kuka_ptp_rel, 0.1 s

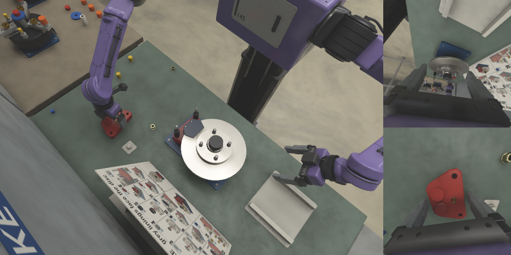R joints 89 22 50 55 -46 -67 31, 616 -230 38, 0 0 -100, -23 97 0, 94. L joints 123 117 51 123 -44 -88 -44, 354 351 199, 16 -62 -77, 97 25 0, 94. Torso joints 847. Base. Camera 735 280 888, -34 -28 -90, -71 70 5

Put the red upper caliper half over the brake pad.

R: PTP_REL {A1 -0.39, A2 -0.22, A3 -0.02, A4 -0.49, A5 0.04, A6 0.19, A7 -0.27}
